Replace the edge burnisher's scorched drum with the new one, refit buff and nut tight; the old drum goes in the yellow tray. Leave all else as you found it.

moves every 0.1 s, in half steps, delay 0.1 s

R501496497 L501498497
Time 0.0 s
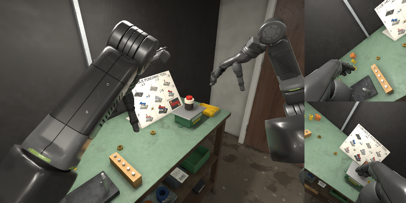C525 R571555392500600500429500571096t515488623i521606624m504606625r487607622l472604602e624572358 L474556337500600500571500429096t515512623i521394624m504394625r487393622l472396602e455550264

hold
R500498496 Li501500500r500511501l500502501
R500498496 L500498496i502500500m501500500r500542494l502524507
Li502500500m502500500r502563467l506554496
Lr503549448l507560468
Lr502521458l505536455
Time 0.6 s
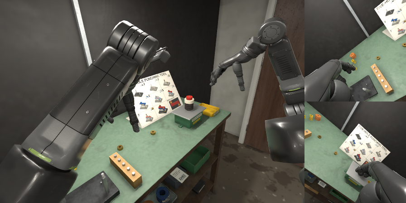C525 R571555392500600500429500571096t515488623i521606624m504606625r487607622l472604602e624572358 L474556337500600500571500429096t515512623i523395624m505394625r489451601l476440605e455550264

Ll501510466
Ll500499485
Lr500500498
Lr500500498l500499497
Ri501500500r500489501l500498501 Lr500500498
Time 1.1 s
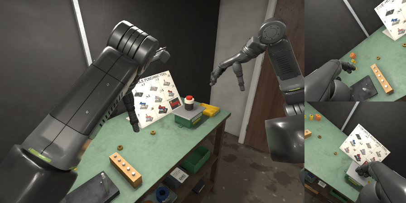C525 R571555392500600500429500571096t515488623i521606624m504606625r487607622l472604602e624572358 L474556337500600500571500429096t515512623i523394624m506394625r490461569l478461561e455550264

Ri502500500m501500500r500458494l502476507 Lr500500498
Ri502500500m502500500r502437467l506446496 Ll501500500
Rr503451448l507440468
Rr502479458l505464455 Lr500499499
Rl501490466
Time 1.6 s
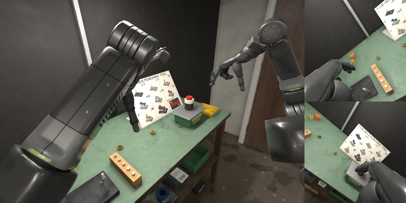C525 R571555392500600500429500571096t515488623i523605624m506606625r490540579l478540585e624572358 L474556337500600500571500429096t515512623i523394624m506394625r490461567l479461560e455550264

Rl500501485
Rr500500498
Rr500500498l500501497 B501498499
Rr500500498 B504493496
Rr500500498 B509487492
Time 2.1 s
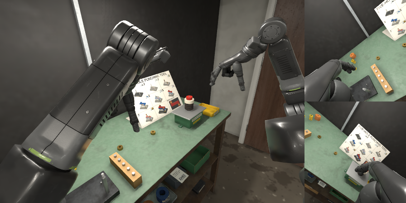C525 R571555392500600500429500571096t515488623i523606624m506606625r490539569l478539560e624572358 L474556338500600500571500429096t515512623i523394624m506394625r490460566l479461560e455550264

Rl501500500 B514480488
Rr500501499 B518474484
Rr500501499 B522467480
B525462477
B528457475
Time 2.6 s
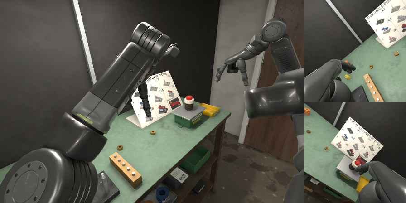C525 R583555407500600500434500575096t515488623i523606624m506606625r490540567l479539560e633573368 L484556359500600500566500425096t515512623i523394624m506394625r490460566l479461560e459550284

B531452472
B533449469
B535446467
B537443466
B538441465
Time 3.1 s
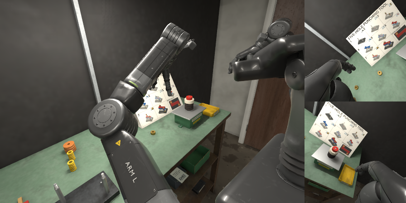C525 R610555435500600500443500582096t515488623i523606624m506606625r490540567l479539560e654573389 L506556398500600500557500418096t515512623i523394624m506394625r490460566l479461560e472550324

B538441465
B538441465
B538441465
B537443466
B536446467
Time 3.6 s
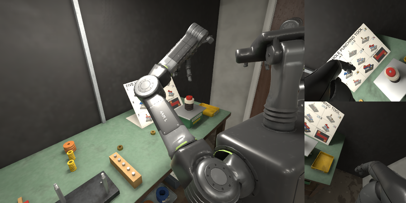C525 R645555463500600500454500589096t515488623i523606624m506606625r490540567l479539560e683572412 L537556440500600500546500411096t515512623i523394624m506394625r490460566l479461560e493550372

B533449469
B531452471
B528457475
B525462477
B522467480
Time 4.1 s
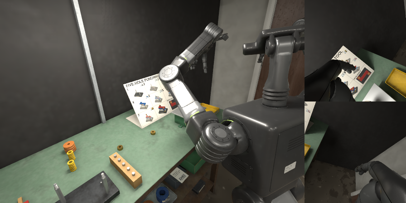C525 R677555482500600500464500593096t515488623i523606624m506606625r490540567l479539560e709572428 L567556471500600500536500407096t515512623i523394624m506394625r490460566l479461560e516550409

B517474484
B513481489
B509487492
B505493496
hold
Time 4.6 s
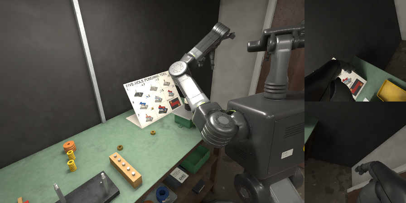C525 R691555489500600500469500595096t515488623i523606624m506606625r490540567l479539560e723572435 L580556484500600500531500405096t515512623i523394624m506394625r490460566l479461560e529550426

hold
hold
hold
hold
hold
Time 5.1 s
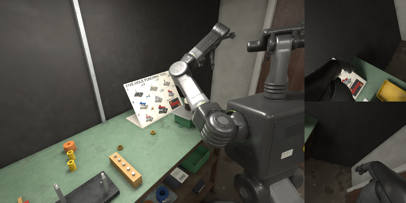C525 R691555489500600500469500595096t515488623i523606624m506606625r490540567l479539560e723572435 L580556484500600500531500405096t515512623i523394624m506394625r490460566l479461560e530550427

hold
hold
L478498481500516500500t500497501i500506501m500503500e465494487
L460500464500536500500t500491501i500512501m500509500e423492469
L439506449500558500500t500488501i500514501m500512500e387498449
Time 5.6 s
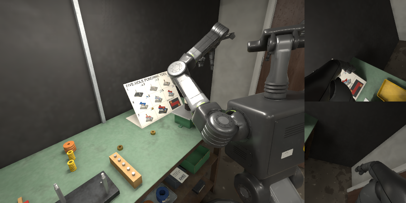C525 R691556489500600500469500595096t515488623i523606624m506606625r490540567l479539560e723572435 L578556482500600500524500403096t515511624i523399625m506396625r490460566l479461560e527550426

L429512441499576498500t500488500i501512500m500512500e379522445
L429518441499584498500t500489500i501510500m500512500e390548452
L435524444499588498500t500494500i500504500m500510500
L441530450500590500500t500493500i500503500m500505500
L445540452500588500500m500501500
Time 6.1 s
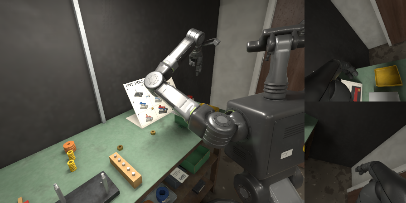C525 R691555489500600500469500595096t515488623i523606624m506606625r490540567l479539560e723572435 L562561469500600500458500409064t515494624i524415626m506415625r490460566l479461560e500557415

R501498497 L450552456499588498500t500485499i499508499m500505499r500500498l500500498
L455562460499586498500t500498500i500501500m500501500r500500499l500501500
L464572471499582498500t500503500l500500501
L474576478499574498500r500500501l500500501
L485562488500554500500t500503500
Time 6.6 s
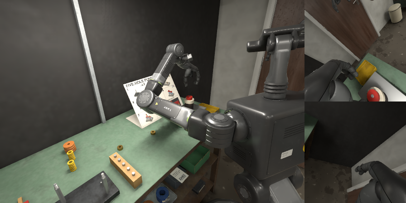C525 R691555489500600500469500595096t515488623i523606624m506606625r490540567l479539560e723573435 L551576460500600501407500462056t515488624i524418626m506417625r490460565l479461560e490577410

L493538493500530500500
L498516494500514500500
hold
L499500498
hold
hold
